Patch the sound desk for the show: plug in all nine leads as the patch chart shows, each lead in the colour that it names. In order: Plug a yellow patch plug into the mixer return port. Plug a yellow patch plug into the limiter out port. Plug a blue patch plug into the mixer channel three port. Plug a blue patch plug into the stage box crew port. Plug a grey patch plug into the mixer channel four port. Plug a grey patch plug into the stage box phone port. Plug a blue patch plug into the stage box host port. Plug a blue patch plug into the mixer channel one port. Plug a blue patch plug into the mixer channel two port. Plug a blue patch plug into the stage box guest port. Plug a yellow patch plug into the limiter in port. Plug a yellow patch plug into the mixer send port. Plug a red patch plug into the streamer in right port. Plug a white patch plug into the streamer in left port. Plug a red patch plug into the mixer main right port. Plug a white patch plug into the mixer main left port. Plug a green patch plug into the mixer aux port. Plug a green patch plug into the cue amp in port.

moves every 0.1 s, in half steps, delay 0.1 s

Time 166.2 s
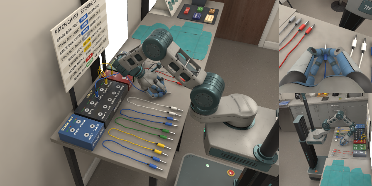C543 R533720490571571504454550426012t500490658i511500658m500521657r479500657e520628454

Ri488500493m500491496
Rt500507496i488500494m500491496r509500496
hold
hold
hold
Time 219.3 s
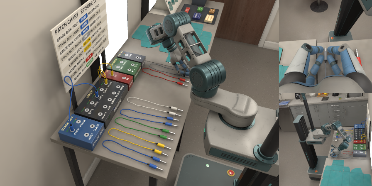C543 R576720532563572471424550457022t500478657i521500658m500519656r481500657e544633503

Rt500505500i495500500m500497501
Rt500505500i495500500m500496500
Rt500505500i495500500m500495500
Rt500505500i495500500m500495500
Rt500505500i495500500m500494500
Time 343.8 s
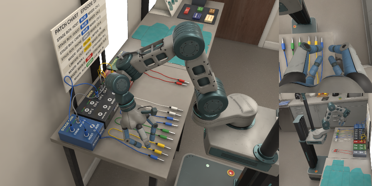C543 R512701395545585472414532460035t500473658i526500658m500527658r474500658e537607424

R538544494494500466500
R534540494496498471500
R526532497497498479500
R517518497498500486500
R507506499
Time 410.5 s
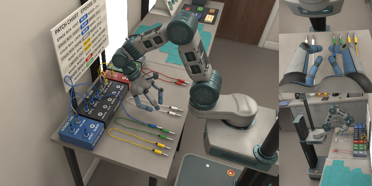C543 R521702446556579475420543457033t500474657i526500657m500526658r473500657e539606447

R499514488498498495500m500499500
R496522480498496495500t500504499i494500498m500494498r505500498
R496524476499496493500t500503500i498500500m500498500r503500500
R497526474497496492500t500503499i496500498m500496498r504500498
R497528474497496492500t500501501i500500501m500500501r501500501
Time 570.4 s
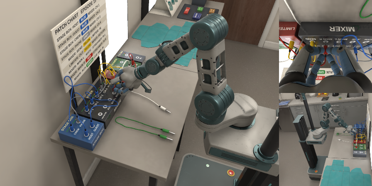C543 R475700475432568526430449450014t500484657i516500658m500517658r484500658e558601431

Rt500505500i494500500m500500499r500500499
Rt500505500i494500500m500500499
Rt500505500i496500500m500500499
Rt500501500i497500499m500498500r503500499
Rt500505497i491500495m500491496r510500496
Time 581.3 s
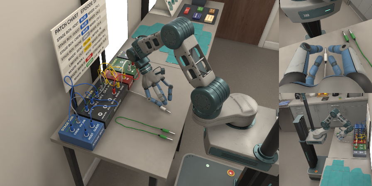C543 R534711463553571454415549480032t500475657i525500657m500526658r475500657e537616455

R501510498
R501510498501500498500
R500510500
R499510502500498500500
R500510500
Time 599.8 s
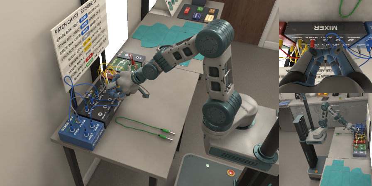C543 R472697463433570525429449451007t500493657i511500658m500519656r482500656e560601421

R498512499
R498514499500502500500
R498512499
R498508499
hold
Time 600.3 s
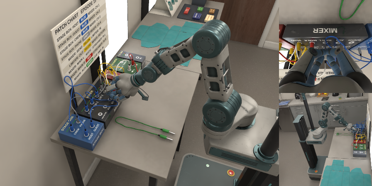C543 R472700463433570525429449452007t500493657i511500658m500519656r482500656e558602422

hold
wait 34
R499500497
R499500493
R500500491
R499500493
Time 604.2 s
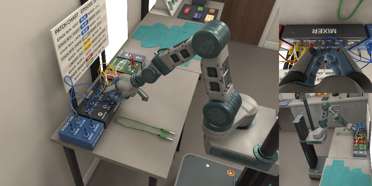C543 R472701462433570525429449452007t500493657i511500658m500519656r482500656e558602422

R499500493
hold
R499500497
R500500500
R501502507r509500496
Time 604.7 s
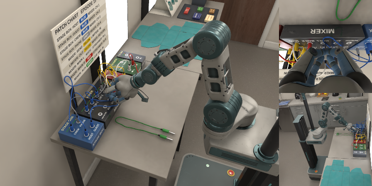C543 R472701461433570525429449452007t500493657i511500658m500519656r482500656e558602421

R502502510
R503502512
R502498510
hold
hold
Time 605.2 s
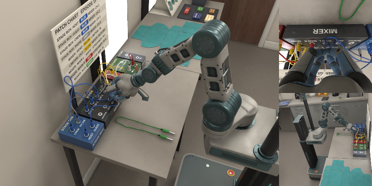C543 R472701463433570525429449452007t500493657i511500658m500519656r482500656e558602422

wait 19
R502496501
R502492501
R502492496
R500494491
R499496488
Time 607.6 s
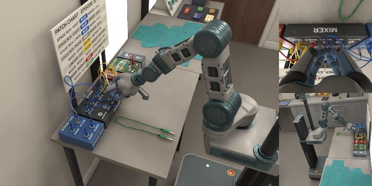C543 R472699463433570525429449452007t500493657i511500658m500519656r482500656e559602421

R498500490
R500502491
R500504491
R499506493
R497508496
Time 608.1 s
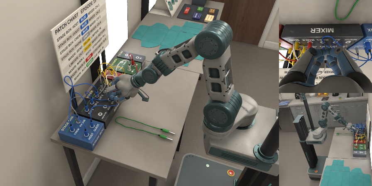C543 R472699460433570525429449452007t500493657i511500658m500519656r482500656e559602420

R500508500
R503504504
R503502508
R504500511
R506500511
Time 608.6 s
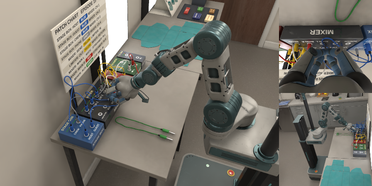C543 R472701460433570525429449452007t500493657i511500658m500519656r482500656e558602421

R506500511
R504500511
R504500511
R506498511
R506498511
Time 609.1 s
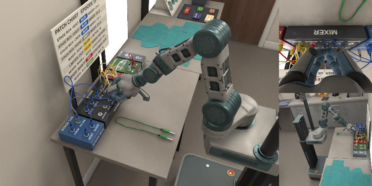C543 R473701463433570525429449451007t500493657i511500658m500519656r482500656e559602422

R506500511
R507500510
R507500510
R507500510
R506502511
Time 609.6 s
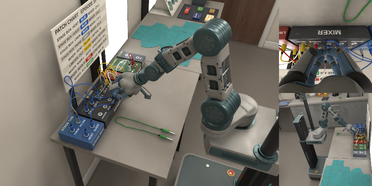C543 R475701466433570525429449452007t500493657i511500658m500519656r482500656e559601424

hold
R501500503
hold
hold
hold
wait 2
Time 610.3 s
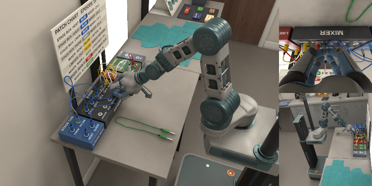C543 R476701467433570525429449452007t500493657i511500658m500519656r482500656e559601425

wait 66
R498496499
R497492496
R495492496
R494494495
R493496492
R491498491
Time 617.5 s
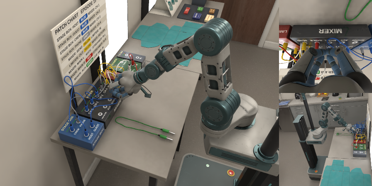C543 R475699466433570525429449452007t500493657i511500658m500519656r482500656e560601423

R491500491
R493500492
R493500492
R493500492
R491502491
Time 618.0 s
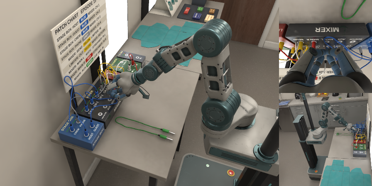C543 R473699464433570525429449452007t500493657i511500658m500519656r482500656e559601422

R492504494
R495504497
R498506499
R500506500
hold
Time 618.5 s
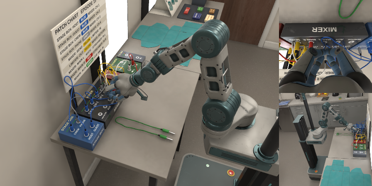C543 R471701463433570525429449452007t500493657i511500658m500519656r482500656e557602422

R499502506
R500502509
R499500511
R500500509
R500500509
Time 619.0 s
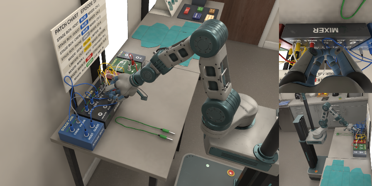C543 R471701464433570525429449452007t500493657i511500658m500519656r482500656e557602423

R500500509
hold
R500500500
R503500495
R502498490
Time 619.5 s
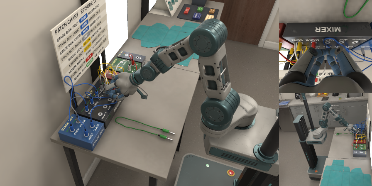C543 R471701466433570525429449452007t500493657i511500658m500519656r482500656e556602424

R505498489
R506498492
R507498494
hold
hold
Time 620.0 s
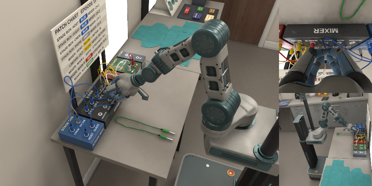C543 R472701463433570525429449452007t500493657i511500658m500519656r482500656e558602423

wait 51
R498500499
R498502499
R498504499
R500506500
R500508500
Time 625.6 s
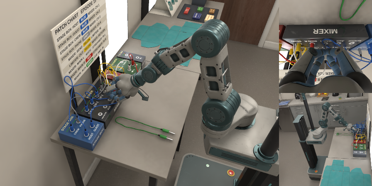C543 R472701463433570525429449452007t500493657i511500658m500519656r482500656e558602423

R500510500
R500510500
R500508500
R500508500
R500510500
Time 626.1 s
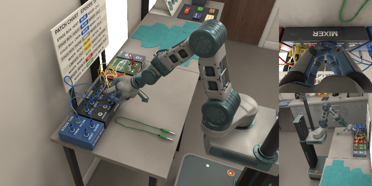C543 R472704463433570525429449452007t500493657i511500658m500519656r482500656e556603424

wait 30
R500500500500500500500
hold
hold
hold
hold
Rt500506496i489500493m500492496r508500497
Rt500497498i498500496m500496498r503500499
Rt500488500i508500499m500501501r498500501
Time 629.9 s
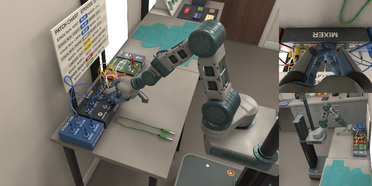C543 R472704463433569525429449451007t500493657i511500658m500519656r482500656e555603424

Rt500487500i510500500m500503501r497500501
Rt500490501r497500501
Rm500502501
Rr498500501
Rr498500501
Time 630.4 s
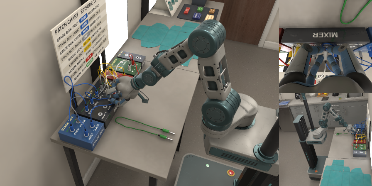C543 R472704463433569525429449451025t500479657i521500657m500522658r479500657e555603424

R499494502r498500501
R497484501
R496478503r500500501
R495482502m500499499r501500499
R495490502r501500499
hold
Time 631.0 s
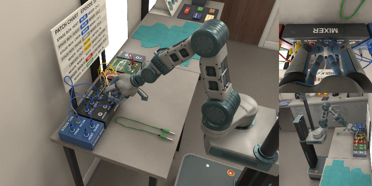C543 R471701463433569525429449451025t500479657i522500657m500522658r477500658e557602423

hold
Rt500505500i495500500m500496500r504500500
hold
Rt500505500i495500500m500496500r504500500
Rt500505500i495500500m500495500r504500500
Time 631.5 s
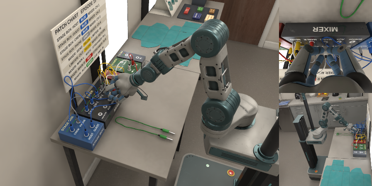C543 R471700463433569525429449451017t500483657i518500657m500518657r481500657e557602423

Rt500505500i495500500r504500500
Rt500505500i495500500m500501500r504500500
Ri495500500m500501500r499500500
Rt500499500i497500500
Rt500504498i494500497m500491497r507500497
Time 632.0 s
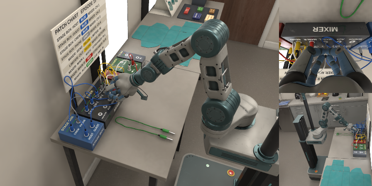C543 R471700463433569525429449451011t500488658i512500658m500518658r483500658e557602423

Rt500506497i493500495m500490496r511500495
Rr510500496
Ri494500496
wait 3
R499506502
R500512500
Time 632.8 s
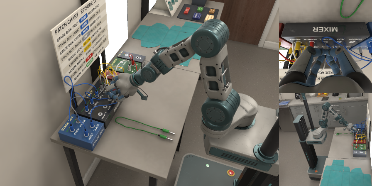C543 R471700463432569525429449451008t500490657i510500656m500516658r484500658e557602423

R500516500
R500514500m500491496
R500512500499500497500
R502514501i495500498
R500516500
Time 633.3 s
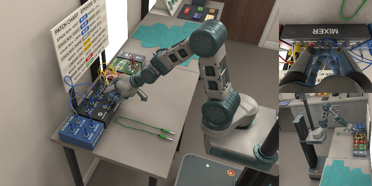C543 R471702464433569525429449451007t500490657i509500656m500516658r484500658e556603424

R502518501
R500518500
R500516500
R502516501
R502516501
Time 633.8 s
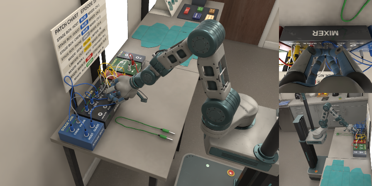C543 R471704464432569525429449451007t500490657i509500656m500516658r484500658e555603425

R500516500
R500520500
hold
R502520501
R502522501
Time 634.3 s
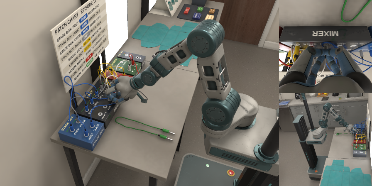C543 R471704463432569526430448451007t500490657i509500656m500516658r484500658e554603425

hold
hold
R502522501499500497500
hold
R500520500
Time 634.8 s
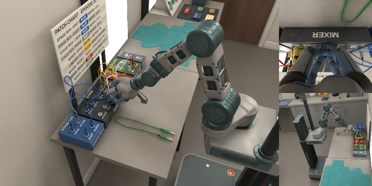C543 R471705464431568526430448451007t500490657i509500656m500516658r484500658e554604425

hold
hold
R500514500
R500508500
R499502502
R499498502
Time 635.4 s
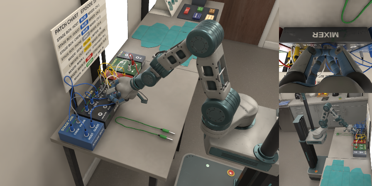C543 R471705464432569526430449451007t500490657i509500656m500516658r484500658e554604425

R499498502
hold
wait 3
R500498500
R500496500
hold
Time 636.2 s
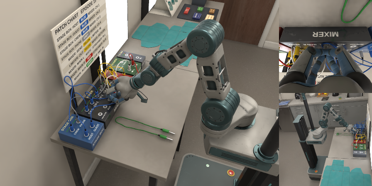C543 R471705464433570525429449451007t500490657i509500656m500516658r485500657e554603425

R499496502
R499494502
hold
Rt500504498i494500497m500491496r509500496
Rt500505497i493500496m500490495r510500495
R500496500i492500495m500489494r511500494
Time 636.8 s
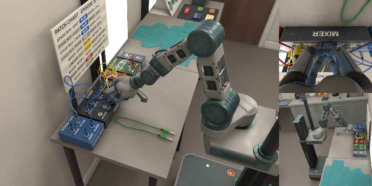C543 R471704464433570525429449451005t500491656i509500655m500515657r485500657e555603425

hold
Rt500505497i492500496m500489494r511500494
Rt500501499i498500498m500493496r506500496
Rt500492501i508500501m500503499r497500499
Rt500486501i515500502m500509500r491500500
Rt500486501i515500502m500510500r490500501
Rt500492501
Ri504500501m500503501r497500501
Ri501500500
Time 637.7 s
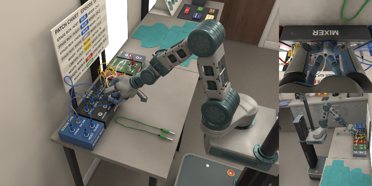C543 R471703464432569525429449451029t500476657i523500657m500524657r476500657e555603425

hold
R503498499
R508494497
R521482492497500496500
R537470487497500492500
R554456479496500489500
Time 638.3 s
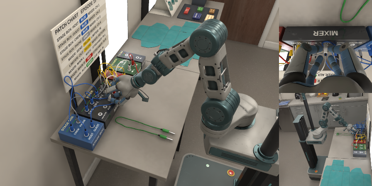C543 R473702463433570525429449452030t500475658i524500657m500525658r476500658e558602423

R567452474496498489500
R565464475493498486500
R554482479490498480500
R544494481485498475500
R540496481481498474500
